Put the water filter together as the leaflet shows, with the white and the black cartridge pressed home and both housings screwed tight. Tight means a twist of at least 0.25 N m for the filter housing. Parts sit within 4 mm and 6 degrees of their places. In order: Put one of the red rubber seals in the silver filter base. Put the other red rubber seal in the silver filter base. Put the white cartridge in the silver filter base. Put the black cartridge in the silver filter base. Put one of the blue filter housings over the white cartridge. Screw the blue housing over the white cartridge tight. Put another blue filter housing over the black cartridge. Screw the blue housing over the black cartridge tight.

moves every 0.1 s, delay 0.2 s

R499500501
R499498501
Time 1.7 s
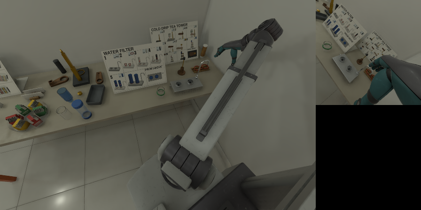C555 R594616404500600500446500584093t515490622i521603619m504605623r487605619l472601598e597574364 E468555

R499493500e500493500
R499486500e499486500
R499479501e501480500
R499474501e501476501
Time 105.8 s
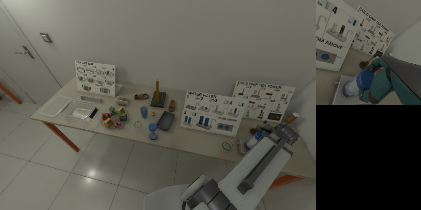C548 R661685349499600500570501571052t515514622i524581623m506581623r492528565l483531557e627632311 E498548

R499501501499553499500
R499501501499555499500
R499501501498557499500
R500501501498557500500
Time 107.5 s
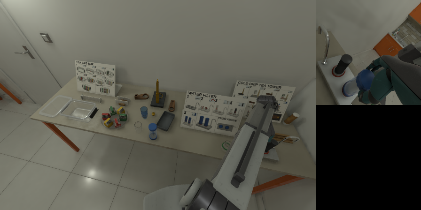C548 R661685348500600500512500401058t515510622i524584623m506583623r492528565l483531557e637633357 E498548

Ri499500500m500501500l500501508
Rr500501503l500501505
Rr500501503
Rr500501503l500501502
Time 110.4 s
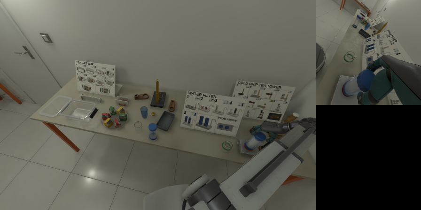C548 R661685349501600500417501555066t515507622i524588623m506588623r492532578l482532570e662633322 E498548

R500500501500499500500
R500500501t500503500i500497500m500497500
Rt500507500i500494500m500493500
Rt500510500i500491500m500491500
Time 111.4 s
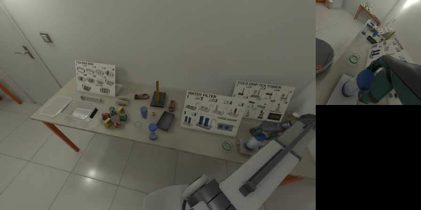C548 R661685349500600500410500544055t515512622i524582623m506581623r492531578l482532570e666633327 E498548

R499500501499532500500t501515497i499491499m500489498r500499496l502499496
R499500501500549500500r500499496l501499496
R500500500500555500500t501515498r500499496l501499496
R500500500500557500500r500499496l501500496
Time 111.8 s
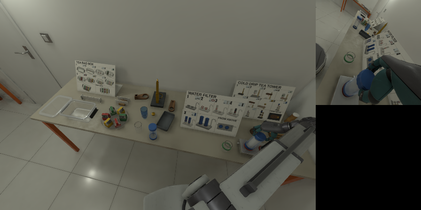C548 R661685349500600499427501569052t515513622i524580623m506580623r492530573l483531564e663633323 E498548

R499500500500557500500r500499496
R499500500501557499500m500490498r500499496l500500498
R499500500500557499500r500499496l500500498
R499500500500556499500
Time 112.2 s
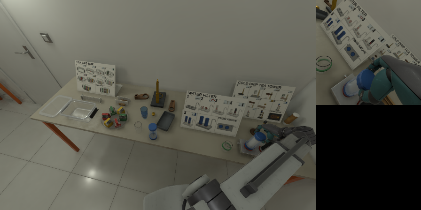C548 R661685349499600499501501600052t515513622i524580623m506580623r492529569l484530560e646632310 E498548

R499500500500554499500i499492500r500500497l500501499
R499500500500551498500
R499500501499551499500
R499500501499551499500i499491500r500501497
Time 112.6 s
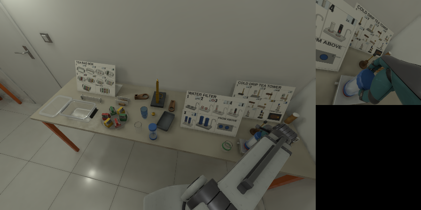C548 R661685348498600500573501568052t515514622i524581623m507581623r492528566l483530557e626632311 E498548

R499500501499554499500
R499500501499556499500
R499501501499556499500
R499501501498557500500
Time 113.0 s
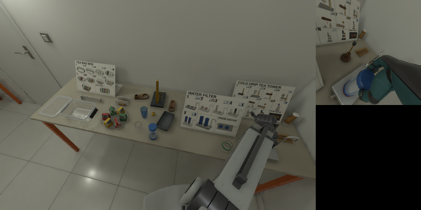C548 R661685349499600501600501499052t515514622i524581623m507581623r492529564l483531557e616632325 E498548

R499500501498557501500
R499500501499557501500
R499501501499557500500
R499501502498553501500t500511499i499494500m499492499
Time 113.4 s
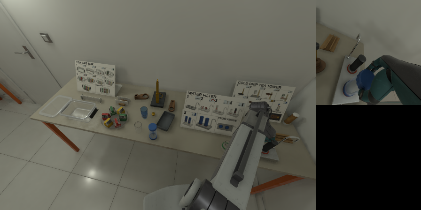C548 R661685348500600501567501426052t516514622i524580623m507580623r492529564l483531557e622633345 E498548

R499500502498533501500t500504500i500498500m500498500r500500499l501500500
R499500501499513501500t500499500i500501500m500501500r500500501l500500499
R499500501r499500500l500500501
Ri500501500m500501500r500500499l500500501
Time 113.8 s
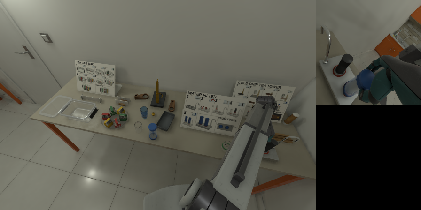C548 R661685349501600500513500401054t515513622i524581623m506581623r493529564l483531557e636633357 E498548

Rt500499500i500501500m500501500r500500499
Rt500497500i500503500m500503500
Rt500495500i499506500m500505500r500500503l500500504
Rr499501506l500500505
Rt500498500i499502500l500501509
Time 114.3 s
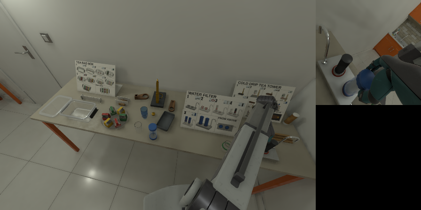C548 R661685349500600500512500401058t515511622i525583623m507583623r492529564l483531557e637633357 E498548

Rl500501506
Ri500499500r500501503
Rr500501503l500501502
Rr500501503l500501502
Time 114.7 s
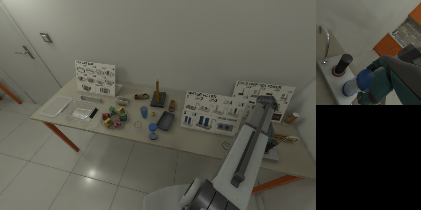C548 R661685349500600500512500401066t515507622i523588623m507588623r492530571l482531564e637633357 E498548

Rr500501503l500501502
R499500501500496500500l500501502
R500500501500477500500r500500503l500500504
R500500501500457500500
R499500500500446500500
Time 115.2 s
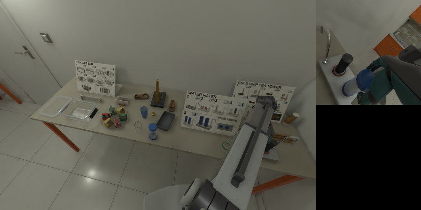C548 R661685349500600500518500402066t515507622i524587623m507588623r492532576l482533567e636633357 E498548

R499500500500443499500
R499499500500443499500
R499499500501443499500
R499500501501443499500
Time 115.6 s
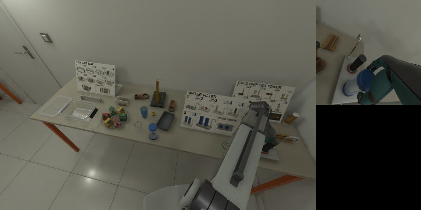C548 R661686349499600500582501442066t515507622i524587623m507588623r492531578l482532570e622633346 E498548

R499500501501443499500
R499499501501445499500
R500499500501448499500
R501499500501449500500
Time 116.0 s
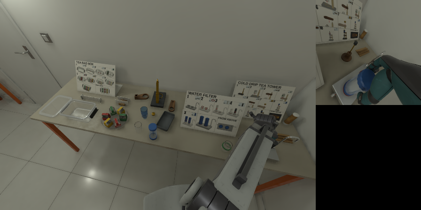C548 R661686349499600499598501521066t515507622i524587623m507588623r492531578l482532570e616633325 E498548

R501499500501449500500
R501499501502448500500
R500500501502446501500
R501500501501443501500
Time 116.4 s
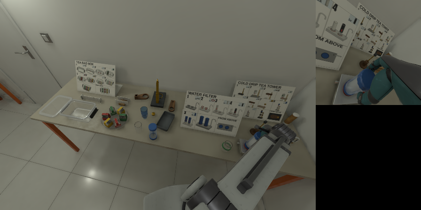C548 R661686348500600498557501582066t515507622i524587623m507588623r492531578l482532570e625632312 E498548

R501499502501443501500
R501499502501444501500
R500500501500444501500
R500500501500443501500
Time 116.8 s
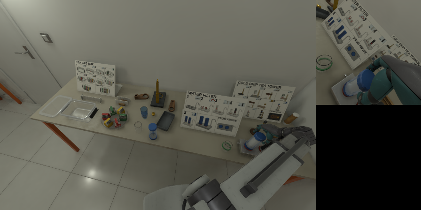C548 R661685349501600500479501598066t515507622i524587623m507588623r492531578l482532570e645633310 E498548

R500499501500443501500
R500499502499458502500
R500499502499480501500
R500500501499495501500
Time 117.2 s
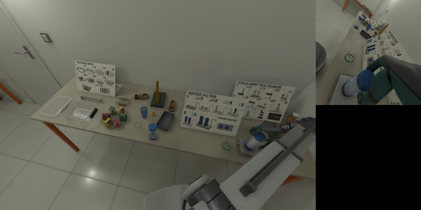C548 R661685349501600501415500553066t515507622i524587623m507588623r492531578l482532570e663633323 E498548

Rt500501500
R500500501t500504500i500496500m500496500
R499500502500500500500t500508500i500493500m500493500
Rt500510500i500491500m500490500
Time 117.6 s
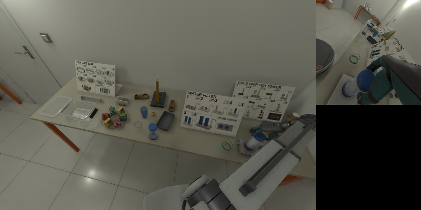C548 R661685349500600500410500544065t515507622i524587623m507588623r492531578l482532570e666633327 E498548

Rt500502500i500501500m500499500
Rt500506499i500499500m500499499r500499497l501500498
Rt500512498i499496500m500497499r500499496l501499496
Rt501514498i499494500m499495499r500499496l502499496
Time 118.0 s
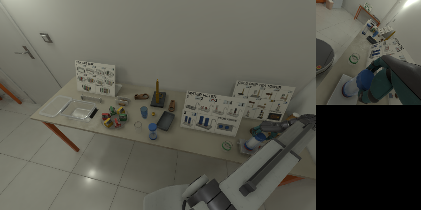C548 R661685349500600500410500544056t515512623i524582623m507582623r492531578l482532570e666633327 E498548

Rt501516498i500492500m499492499r500499496l502499496
R499500501500514500500r500499496l502500496
R499500501500536500500r500499496l501499496
R499500500500551500500t501516497m500493499r500499496l501499496
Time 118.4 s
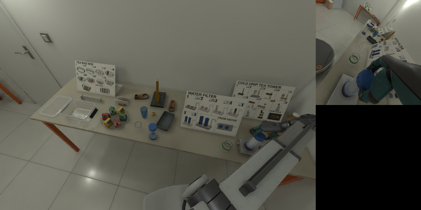C548 R661686349500600500411500546052t515513622i524581623m506580623r492530573l483531565e666633327 E498548

R499500500500557500500r500499496l500499496
R499500501500557499500r500499496
R499500501500557499500r500499496
R499500500500557499500
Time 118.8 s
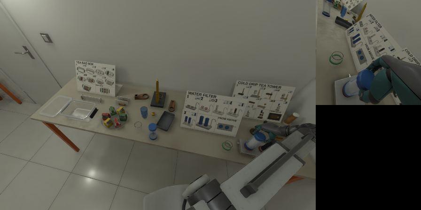C548 R661686349499600499465500594052t514513622i524581623m506580623r492529569l484530559e655633314 E498548

R499500500500557499500t503516497i498493499r500500497l500501499
R499500500500555499500
R498500501500553499500
R498500501500552498500t502514498i499491500r500501498
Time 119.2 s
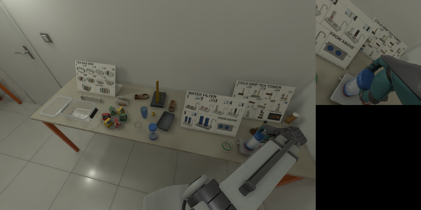C548 R661686349499600499545501589052t515514622i524581623m506581623r492528566l483530557e634633309 E498548

R499500502499551498500
R499500502499551499500
R499500501499554499500
R499501501499556499500
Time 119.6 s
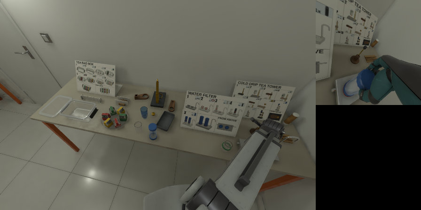C548 R661686349499600500594501534052t515514622i523582623m506581623r492529565l483531557e619633318 E498548

R499501501499557500500
R500500502499557500500
R500500502498557500500
R499500502498557501500
